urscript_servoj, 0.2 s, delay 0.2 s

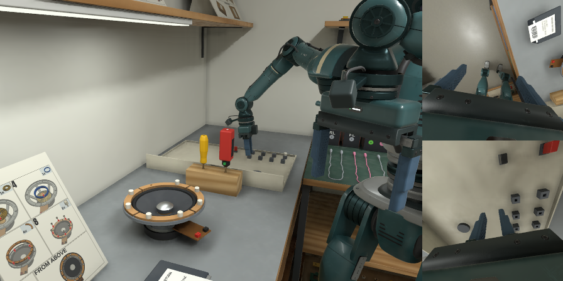R joints 64 122 -124 79 126 -50 -11, -27 -661 55, -7 15 -99, -80 -59 -4, 28. L joints 102 32 -83 96 -79 102 -115, 457 120 335, 0 0 -100, 0 -100 0, 110. Torso joints 468. Base. Camera 852 353 524, -53 -79 -30, -83 55 2
servoj([1.1105, 2.1263, -2.1649, 1.3823, 2.2041, -0.8791, -0.1936]) # right
rq_move(191) # right
servoj([1.7731, 0.5650, -1.4560, 1.6753, -1.3744, 1.7717, -2.0018]) # left
rq_move(0) # left
set_torso([0.468])
set_base([0.000, 0.000, 0.0000])

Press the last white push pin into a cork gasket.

servoj([1.1503, 2.3224, -2.2696, 1.4235, 2.1786, -0.8375, -0.3618]) # right
set_base([0.000, 0.000, 0.0002])
